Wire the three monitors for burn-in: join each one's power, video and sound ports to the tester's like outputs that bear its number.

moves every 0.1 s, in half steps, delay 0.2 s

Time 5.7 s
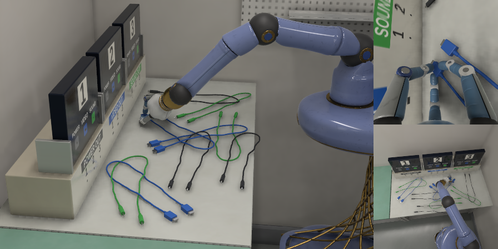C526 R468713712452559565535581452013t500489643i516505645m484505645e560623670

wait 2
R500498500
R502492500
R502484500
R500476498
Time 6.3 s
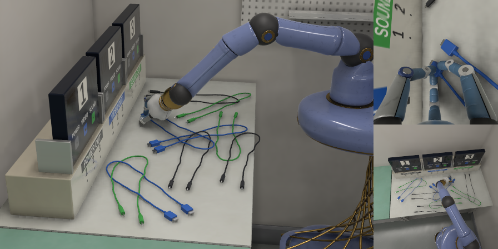C526 R468713712452559565535581452010t500493641i516504644m484504644e560623670

R500472498
R500472500
R500474500
hold
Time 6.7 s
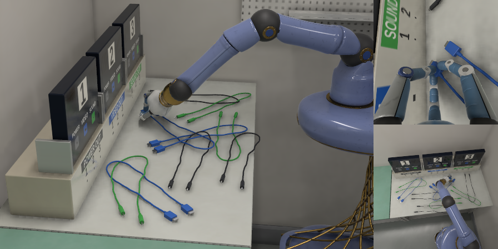C526 R468709712452559565535581452010t500493641i516504644m484504644e562620670

R500494500
hold
hold
R500500492500494500500
R501498481500486500500
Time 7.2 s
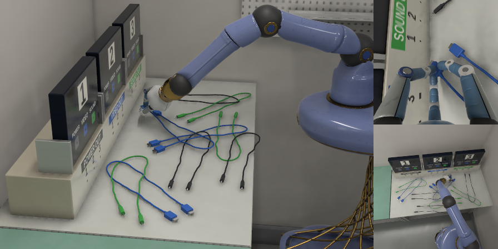C526 R468705712452559565535581452010t500493641i516504644m484504644e562617671

R502496467500480498500
R503494456498474499500
R504494450498466499500
R507494447498462499500
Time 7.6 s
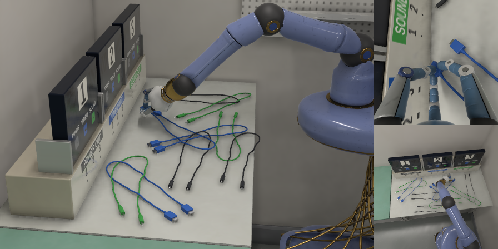C526 R468705707445560559541580456010t500493641i516504644m484504644e565613667

R506496443497462497500
R504494441497462497500
R504496441497462497500
R502498442499462496500
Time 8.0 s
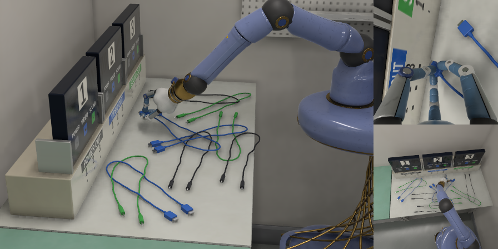C526 R469704694433561541552579468010t500493641i516503644m484504644e570608660

R491500447499462496500m516497493
R478500452497462497500
R468500469498466499500
R461500485498472499500
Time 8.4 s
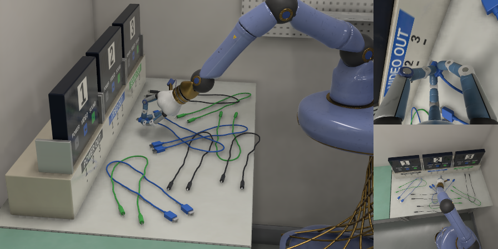C526 R469704683426563523561577481010t500493641i516503644m484504644e570604665

R460502498498484500500
R467502502
R482500502
hold
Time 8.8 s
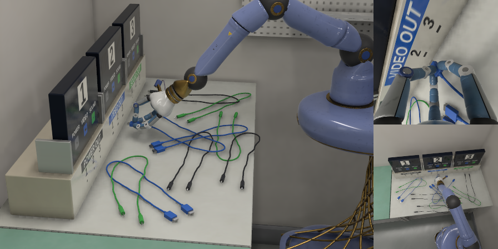C526 R462704678424565509564576492010t500493641i516503644m484503644e566606675

hold
hold
R492502500
R484502502i485498494
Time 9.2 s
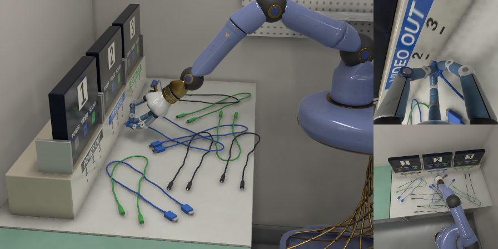C526 R459705679424564508564576492010t500493641i516503644m484503644e565607676

R482502502498500500500
R484500502499500502500
R486500503i484498493
R488500501m515498493
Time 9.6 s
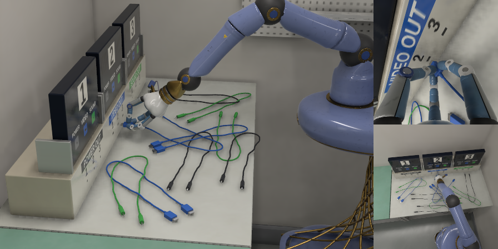C526 R457705679424564508564576492010t500493641i516503645m484503644e564609676

R490498500
R490498500
hold
Ri484497493
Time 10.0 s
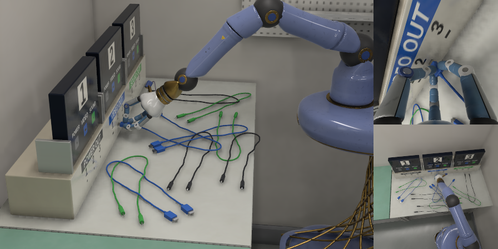C526 R454705679423564508563577492010t500493641i516504645m484504644e564611676

Rt500499501
hold
hold
R490500502t500503498i482494491m518495491
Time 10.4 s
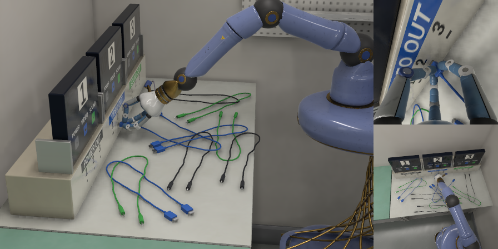C526 R454705679423564508563577492010t500493641i516504645m484504644e563612675

R486500501t500507496i478492487m522492487
R484502502i477491486m523492487
R484500502
R484500502i477492486m523492486
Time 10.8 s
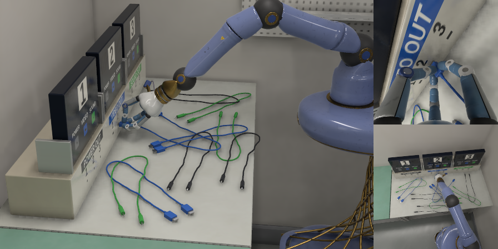C526 R453705679424564508564577492009t500495640i515504644m484504644e563613675

Rt500504497
Ri476492486
Rm523492487
R494500501t500504498i476492487
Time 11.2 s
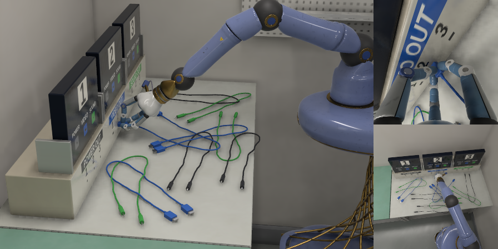C526 R452705680424564508564577492008t500495640i515504644m485504644e563614674

R500500500
R504500501
R504500501
Ri476494486m524494486
hold
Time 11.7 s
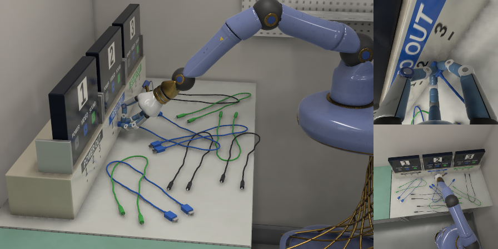C526 R452705680423564508563577492009t500494641i515503644m484503644e563613675

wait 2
Rt500503498i482494490m518494490
Rt500501499i493498497m507498497
Rt500499500i500501500m500501500
Rt500499500i501501500m499501500
Rt500498500i501501500m499501500
Rt500498500i501502500m499502500
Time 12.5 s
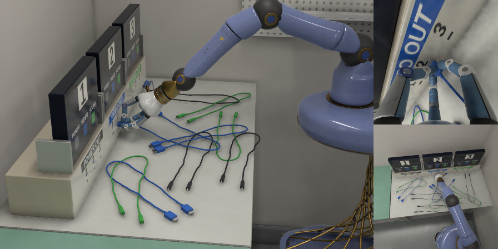C526 R453705680423564508563577492012t500493641i517503645m483503645e563613675

Rt500492501i504504500m496505500
Rt500485504i508509501m492510501
Rt500484504i507508501
Rt500488503i504506501m496506501
Rt500493502i501503501
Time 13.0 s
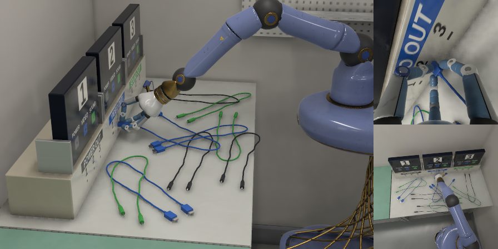C526 R453705680423564508563577492029t500481644i522509645m477510645e563612675

Rt500493503i500502501m500501501
Rt500492503m500501501
R498498500t500491503i500501500
Rt500490503
Rt500489503
Rt500488504
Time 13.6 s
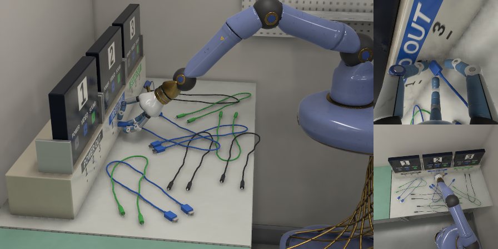C526 R453705680423564508563577492039t500476645i525514647m475514647e563612675

R498496500t500495503i498499500m503499500
R504488501t500499501i496497499m505497499
R515478501t500509497i485491494m515491494
R527470500500494498500t500518492i477487488m523487488
R536468497500486494500t500516493i481489490m519489490
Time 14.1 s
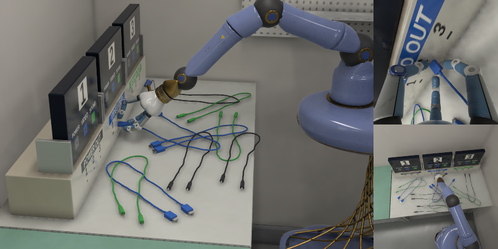C526 R454704680423564508563577492035t500475646i522513646m478513646e564611676

R537472499500478492500t500491504i510506505m490506505
R536478497500470492500
R534484496500464492500
R533488494500462492500
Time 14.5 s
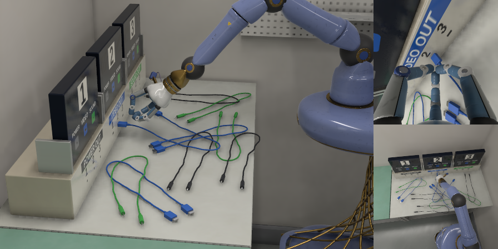C526 R462697679426567497567574502021t500479645i515509644m485509644e568600688

R535494491499462494500
R537500491498462499500
R537506491496462501500
R535510491496462501500
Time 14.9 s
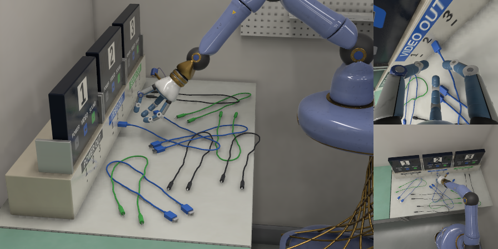C526 R470696676432570479567572520033t500475647i521512646m479512646e571598708

R534514489495462503500
R534516489493462506500
R533516490494462508500
R532516488494462510500
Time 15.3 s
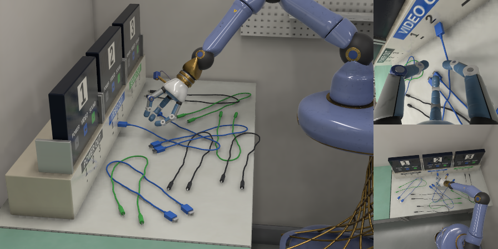C526 R477699674437568462560573533033t500475647i521512646m479512646e573604723

R530516486492466510500
R528514489492470510500
R527514491494478508500
R525512492495488505500
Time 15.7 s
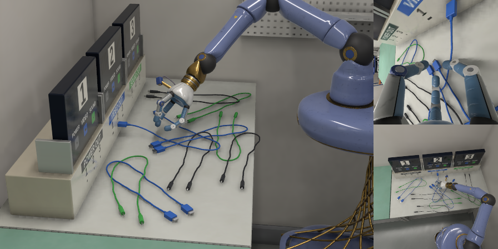C526 R484702671445562445545578544033t500475647i521512646m479512646e576615738

hold
R506502499498498500500
R502500500
hold
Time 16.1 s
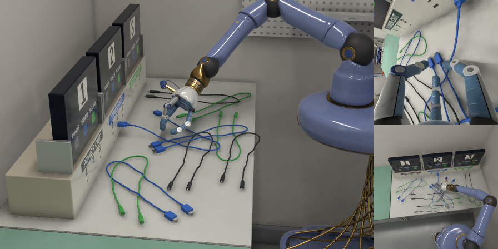C526 R488703669447559439538581545033t500475647i521512646m479512646e578621744

R497502497
R483512482
R469522466500502500500e464518464
R466530463e464522462
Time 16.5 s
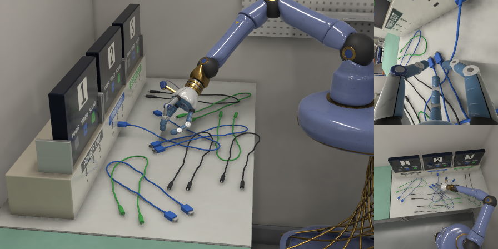C526 R487704668448559439538581545033t500475647i521512646m479512646e578622744

R472536470e469528468
R484532483e479528481
R494526491
R497514497
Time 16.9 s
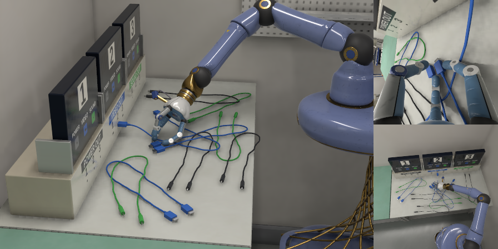C526 R481711661447559439539581545033t500475647i521512646m479512646e571627737

Ri501503501
Ri501505501m499504501
Ri501506502m499506502
R499508496i502507502
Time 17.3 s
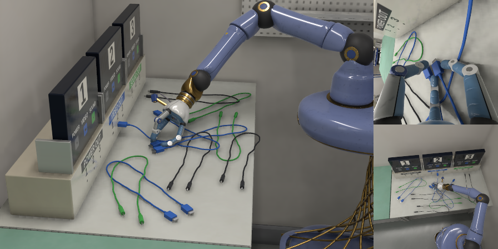C526 R480712661447559440539581545031t500475647i521509645m479509646e570629736

Ri502507502m499507502
Rt500502500i500506502m501506502
Rt500505500i496501501m504502501
R497508497t500505500m505501501
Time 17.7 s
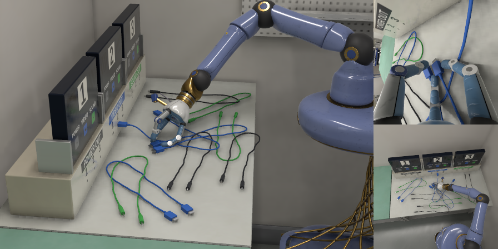C526 R480712661447559440539580545031t500475647i521509646m479509646e570628736

R497506497t500505500i494500500m506500500
Rt500505500i494500500m505500500
Rt500503498i494501498m505500498
Rt500508497i487497495m511497496
